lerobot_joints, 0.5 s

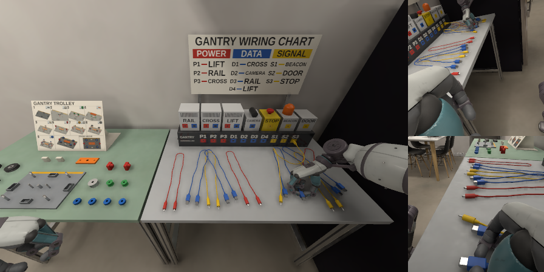R joints 95 69 -96 82 132 -77 -68, 559 -437 -1, -46 10 -88, 22 98 -1, 3, tips 25 40 132, 27 73 135, 9 54 84. L joints 88 116 -86 134 126 -54 -55, 296 413 143, -22 -13 -97, -51 86 0, 11, tips 24 -36 133, 26 -81 135, 8 -54 93. Torso joints 479. Base. Head 0 37. Camera 203 0 606, 80 0 -60, 0 -100 0
{"right_j1.pos": 94.6, "right_j2.pos": 68.8, "right_j3.pos": -95.9, "right_j4.pos": 82.5, "right_j5.pos": 132.4, "right_j6.pos": -76.5, "right_j7.pos": -68.4, "right_grip.pos": 2, "right_thumb_x.pos": 25.0, "right_thumb_y.pos": 40.2, "right_thumb_z.pos": 132.4, "right_index_x.pos": 27.2, "right_index_y.pos": 72.6, "right_index_z.pos": 135.1, "right_middle_x.pos": 8.6, "right_middle_y.pos": 54.0, "right_middle_z.pos": 83.8, "left_j1.pos": 88.0, "left_j2.pos": 115.5, "left_j3.pos": -85.7, "left_j4.pos": 134.1, "left_j5.pos": 126.3, "left_j6.pos": -54.3, "left_j7.pos": -54.9, "left_grip.pos": 10, "left_thumb_x.pos": 24.2, "left_thumb_y.pos": -35.7, "left_thumb_z.pos": 133.3, "left_index_x.pos": 26.1, "left_index_y.pos": -80.9, "left_index_z.pos": 135.1, "left_middle_x.pos": 8.5, "left_middle_y.pos": -54.2, "left_middle_z.pos": 93.4, "t1.pos": 479.2, "forward.pos": 0.0, "left.pos": 0.0, "turn_left.pos": 0.0, "pan.pos": 0.0, "tilt.pos": 37.1}

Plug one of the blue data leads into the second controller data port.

{"right_j1.pos": 95.7, "right_j2.pos": 70.2, "right_j3.pos": -94.7, "right_j4.pos": 84.5, "right_j5.pos": 132.1, "right_j6.pos": -77.3, "right_j7.pos": -65.7, "right_grip.pos": 0, "right_thumb_x.pos": 25.3, "right_thumb_y.pos": 47.4, "right_thumb_z.pos": 129.9, "right_index_x.pos": 28.5, "right_index_y.pos": 64.8, "right_index_z.pos": 131.5, "right_middle_x.pos": 8.6, "right_middle_y.pos": 55.0, "right_middle_z.pos": 78.9, "left_j1.pos": 88.0, "left_j2.pos": 115.5, "left_j3.pos": -85.7, "left_j4.pos": 134.1, "left_j5.pos": 126.3, "left_j6.pos": -54.3, "left_j7.pos": -54.9, "left_grip.pos": 10, "left_thumb_x.pos": 24.1, "left_thumb_y.pos": -35.8, "left_thumb_z.pos": 133.3, "left_index_x.pos": 25.7, "left_index_y.pos": -80.4, "left_index_z.pos": 135.3, "left_middle_x.pos": 8.4, "left_middle_y.pos": -54.3, "left_middle_z.pos": 93.8, "t1.pos": 479.2, "forward.pos": 0.0, "left.pos": 0.0, "turn_left.pos": 0.0, "pan.pos": -0.2, "tilt.pos": 37.1}
